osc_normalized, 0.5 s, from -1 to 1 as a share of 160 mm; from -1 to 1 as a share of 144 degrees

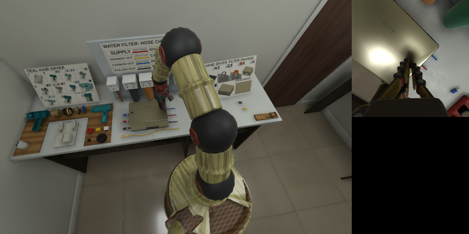R 589 -83 131, 0 0 -100, 35 -94 0, 4. Head -32 59. Camera 38 155 993, 44 -27 -86, -52 -85 0

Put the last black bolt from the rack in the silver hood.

[-0.014, 0.002, -0.001, -0.003, -0.001, -0.417, 1.00, 0.000, 0.000]
